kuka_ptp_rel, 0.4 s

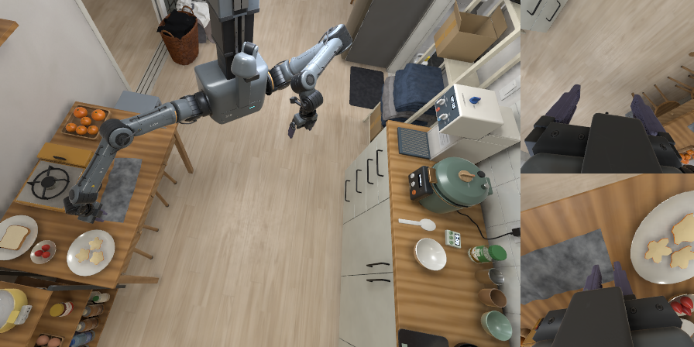R joints -30 117 -41 59 -24 53 41, 249 -836 97, 0 2 -100, 76 -65 -1, 25. L joints 156 33 -118 116 -78 53 165, 370 170 386, 0 0 -100, 0 -100 0, 94. Torso joints 511. Base. Camera 833 -357 1342, -33 25 -91, 46 89 7

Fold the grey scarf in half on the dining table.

R: PTP_REL {A1 -3.33, A2 -2.89, A3 0.81, A4 -2.44, A5 3.03, A6 -1.31, A7 -3.34}
L: PTP_REL {A1 -0.03, A2 -0.01, A3 0.03, A4 0.01, A5 0.03, A6 -0.01, A7 0.05}
